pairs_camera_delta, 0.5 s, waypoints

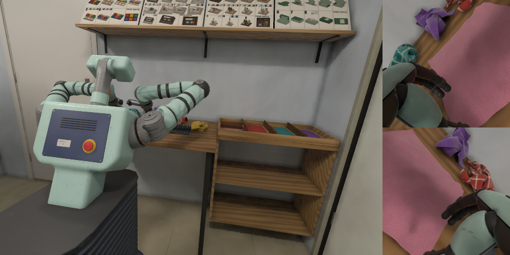R -248 -25 1080, -5 96 27, 15 -26 95, 50, tips 12 8 104, 18 71 105, 3 71 105. L -416 -42 1101, -5 96 27, -15 25 -95, 50, tips 13 -8 104, 18 -71 105, 3 -71 105. Base. Camera 1158, 6 -96 -27

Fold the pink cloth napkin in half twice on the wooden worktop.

R: position x=+3 y=+34 z=+16 rotation rx=-0.2 ry=+1.4 rz=+0.4 grip=-17 thumb thumb_x=+1 thumb_y=+13 thumb_z=-1 index index_x=+0 index_y=-9 index_z=-1 middle middle_x=+0 middle_y=-5 middle_z=-1 | L: position x=-20 y=+32 z=+22 rotation rx=-0.2 ry=+1.5 rz=+0.4 grip=-7 thumb thumb_x=+0 thumb_y=-2 thumb_z=+0 index index_x=+0 index_y=+4 index_z=+0 middle middle_x=+0 middle_y=+4 middle_z=+0
